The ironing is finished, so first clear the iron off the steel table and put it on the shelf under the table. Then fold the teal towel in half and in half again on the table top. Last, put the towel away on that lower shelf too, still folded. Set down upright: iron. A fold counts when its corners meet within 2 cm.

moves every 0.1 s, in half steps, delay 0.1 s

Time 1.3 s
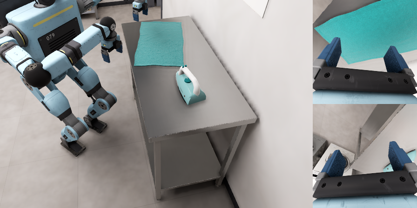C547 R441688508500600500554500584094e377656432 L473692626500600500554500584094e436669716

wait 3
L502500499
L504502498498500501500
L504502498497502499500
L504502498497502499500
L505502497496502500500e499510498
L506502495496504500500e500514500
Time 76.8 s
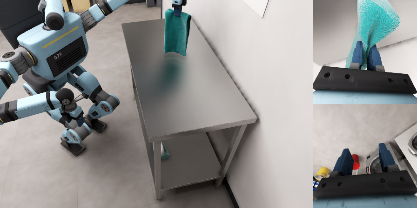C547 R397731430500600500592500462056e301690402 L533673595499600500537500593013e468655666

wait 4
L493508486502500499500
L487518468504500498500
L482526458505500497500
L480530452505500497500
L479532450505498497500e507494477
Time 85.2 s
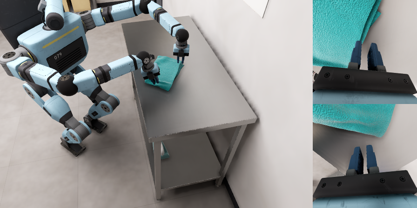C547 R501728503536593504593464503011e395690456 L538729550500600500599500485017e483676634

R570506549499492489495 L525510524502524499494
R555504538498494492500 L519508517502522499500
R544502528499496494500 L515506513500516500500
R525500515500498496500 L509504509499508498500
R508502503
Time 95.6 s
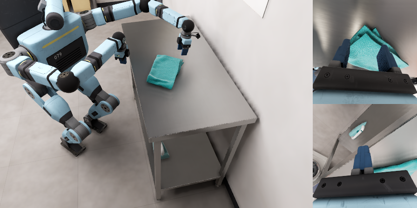C547 R447726545502600510527490596000e394686455 L542729574486599496524499403060e481682652

L509516472500534491500
L509518472500536491500
L506518471500536491500e507502472
L506516471498534492500e504496476
L507516472498532492500e505504478
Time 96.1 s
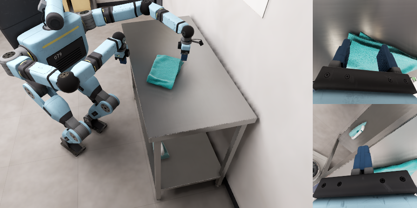C547 R447726545502600510527490596000e394686455 L544733567493600499493499400060e483684645

L509516476501530493500e502508481
L507514477499526494500e504506480
L504510480500522496500e500500487
L503508488500516496500e502504490
Le501504497
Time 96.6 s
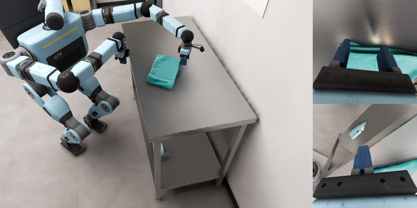C547 R447726545502600510527490596000e394686455 L546737560499600500465500406060e484684639

L499502498500502500500
hold
hold
L496514497498496501508
L493528494496494502511
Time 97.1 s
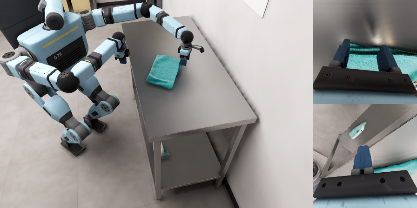C547 R447726545502600510527490596000e394686455 L546737560500600500463500407060e484685638

L494530496496496502500
L495524498498496501500
L497520499
L500516500
L500514500
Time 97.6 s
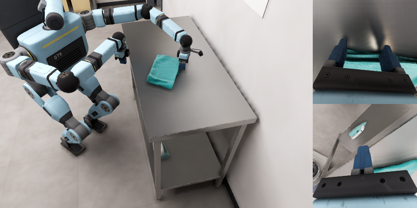C547 R447726545502600510527490596000e394686455 L544744559499600498467498406071e484689639

L500512500
L500508500
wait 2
L500512500
L500516500499500498504
L501514502
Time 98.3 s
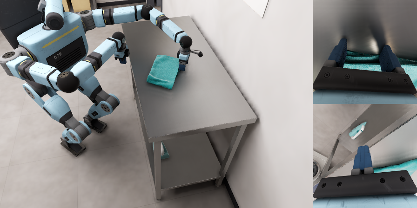C547 R447726545502600510527490596000e394686455 L544746559499600498467498406071e485690639

L504516503500498500507
L504516505
L505516506500496500504
L505516506
L505514506502496499504
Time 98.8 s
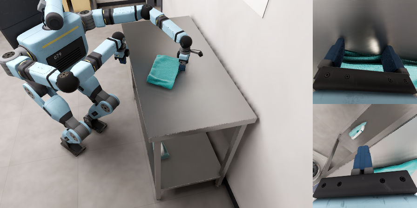C547 R447726545502600510527490596000e394686455 L544746559499600497469497405080e485690639

L505514506e500496500
L505514506500498500505
L505514506500496500500
L505514506
hold
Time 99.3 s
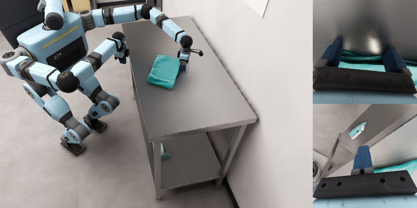C547 R447726545502600510527490596000e394686455 L545746560499600498472498404087e484689639

hold
hold
L504518505501498497503
L505520506501498497506
L503522507
hold
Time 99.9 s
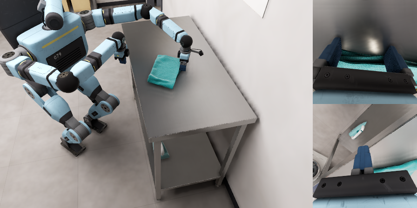C547 R447726545502600510527490596000e394686455 L545746560500600498472498404092e484689640

hold
L503518505
L503502505
L503480505502498499500
L501458506502492499497
L499448507500484500500
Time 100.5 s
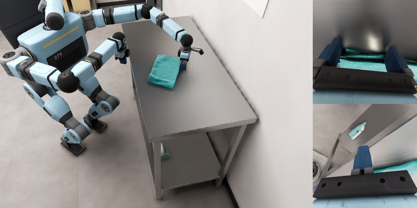C547 R447726545502600510527490596000e394686455 L546744561500600499473498404093e484688640

L497468512500474500500e495480513
L497494517500468500500e498488514
L498502519500466500500e499498516
L497500517500464500495e497498517
L497500517500464500500e498498514
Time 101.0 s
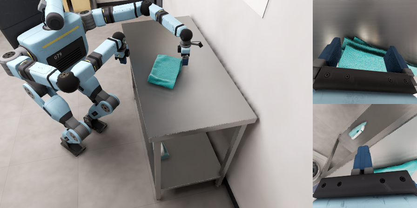C547 R447726545502600510527490596000e394686455 L545738566500600499502499400089e483685644

L497500517500466500500e498496514
L498502519500466500500
L496502520500464500500
L495500518501464502500
L497500517501464502497
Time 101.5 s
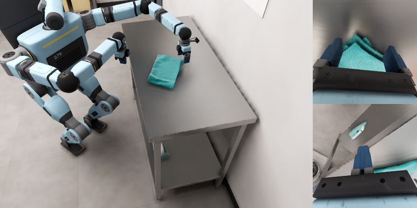C547 R447726545502600510527490596000e394686455 L544738570501600499532499405088e482684649

L497500517500466500500
L497500517500466500495
L497500517500464500500e495490513
L498502519500464500500
L498500519500466500500
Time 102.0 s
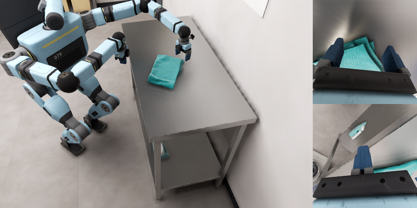C547 R447726545502600510527490596000e394686455 L543738575501600499566499424083e481684653

L497500517500466500500
L495500518500466500500
L495500518501466502497
L498500514501468502500
L499502512500474500500
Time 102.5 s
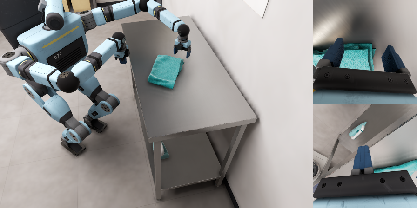C547 R447726545502600510527490596000e394686455 L542738580500600500587500450082e480684658

L499502512500480500500
L498500510500484500500
hold
hold
hold
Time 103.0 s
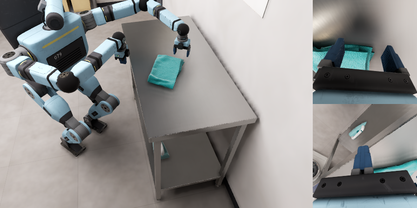C547 R447726545502600510527490596000e394686455 L542738582501600500593499464080e479684660

L493494490500490500500e501486493
L485486478500480500500e503484488
L478478468500474500500
L475476465500468500500
L473474462500466500500
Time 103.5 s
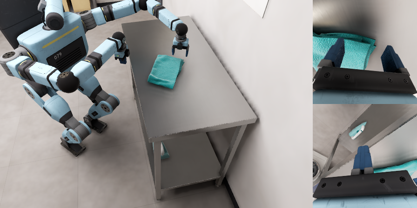C547 R447726545502600510527490596000e394686455 L538734577501600500598499479080e479681659

L472472460501466502500
L470472459501464502500
L472472460500464500500
L472474460500464500500e502478477
L472478460500464500500e501476475
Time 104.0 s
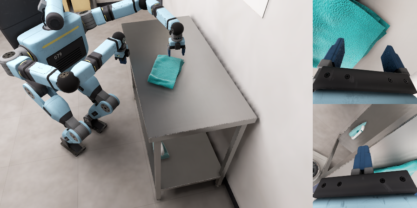C547 R447726545502600510527490596000e394686455 L531727567500600500599500510080e480678653

L471482456500466500500
L472486456500466500495
L473492453500464500500
L473498453498464501492
L472502451498466501500
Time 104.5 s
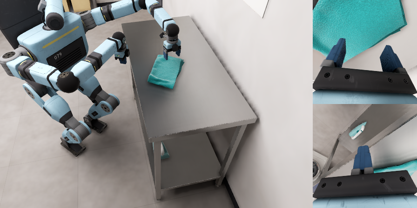C547 R447726545502600510527490596000e394686455 L523723554500600501588499547072e481673645

L474506450500466500497e504490461
L473508448500464500500e504488456
L473508447500464500496e503494459
L473510448500464500500e502496457
L473510448500464500497e501494455
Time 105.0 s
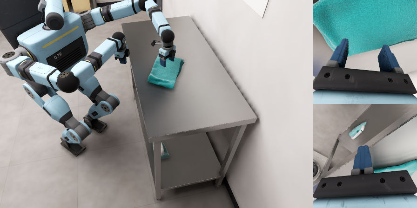C547 R447726545502600510527490596000e394686455 L515725539500600501567499574065e482672635

L473508448500466500500
L473508448500466500497
L476506454498468501500
L480506458498472501500
L482506466500478500500
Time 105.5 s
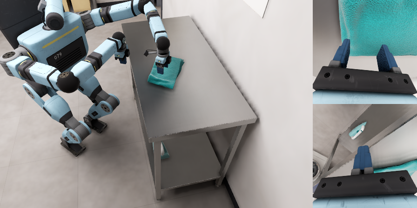C547 R447726545502600510527490596000e394686455 L508727525500600500539500592059e482671623

L486504476500484500500e496492478
L494502487500492500500
L498500496
hold
L500500500499500498500
hold
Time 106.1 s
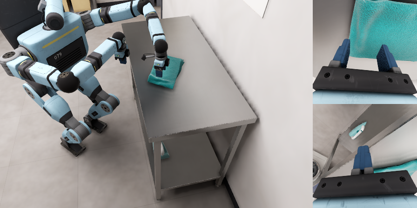C547 R447726545502600510527490596000e394686455 L505728521500600501530500595059e482670617

L500500500500500500500
L500502500
L500518500
L502534499
L502540499
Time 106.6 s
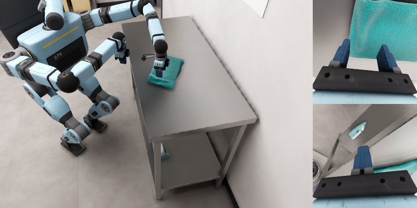C547 R447726545502600510527490596000e394686455 L505729521500600500530500595059e482671617

L500538500
L500530500498500501500
L500526500
L500524500
L500522500
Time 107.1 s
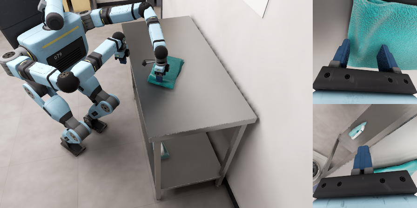C547 R447726545502600510527490596000e394686455 L506739521500600500530500595059e483676617

L500520500e500502500
L500518500
L498510501500500500497
hold
L500502500
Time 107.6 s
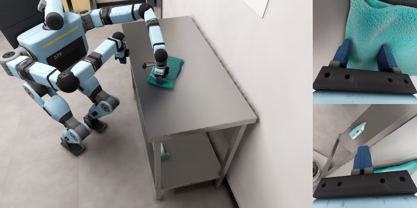C547 R447726545502600510527490596000e394686455 L506743521500600500530500595059e483677616

hold
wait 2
L502506504500500500490
L503508507500500500490
L503506512500500500490
L504504514500500500490
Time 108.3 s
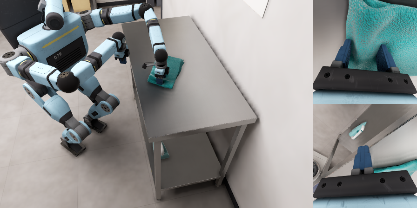C547 R447726545502600510527490596000e394686455 L506743521500600500530500595055e483677617

L505504511500500500490
L503506507500500500490
L502506504500500500494
hold
hold
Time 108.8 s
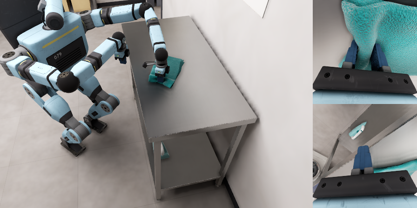C547 R447726545502600510527490596000e394686455 L506744524500600500530500595031e484677619

L503506507501500502490
L506506513501500502490
L506506513498500501490
L503506512
L502506510
